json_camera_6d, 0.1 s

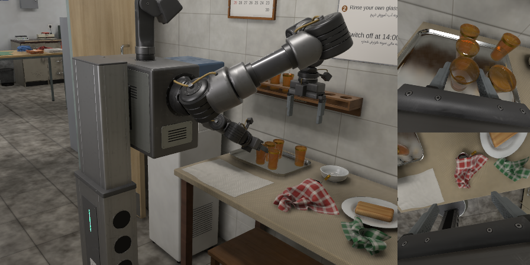R 363 -56 1345, -2 95 31, 64 25 -73, 110. L 286 73 1788, 64 35 68, 64 25 -73, 53. Base. Camera 689, 2 -95 -31
{"right": {"position": [0.363, -0.056, 1.345], "rotation": [0.768, -0.182, 0.614, 0.640, 0.247, -0.728], "gripper": 0.110}, "left": {"position": [0.286, 0.073, 1.788], "rotation": [0.427, -0.902, 0.060, 0.635, 0.252, -0.730], "gripper": 0.053}, "base": [0.000, 0.000, 0.000]}

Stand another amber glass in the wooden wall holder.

{"right": {"position": [0.363, -0.056, 1.345], "rotation": [0.768, -0.182, 0.614, 0.640, 0.247, -0.728], "gripper": 0.110}, "left": {"position": [0.286, 0.070, 1.788], "rotation": [0.426, -0.903, 0.060, 0.635, 0.251, -0.731], "gripper": 0.051}, "base": [0.000, 0.000, 0.000]}
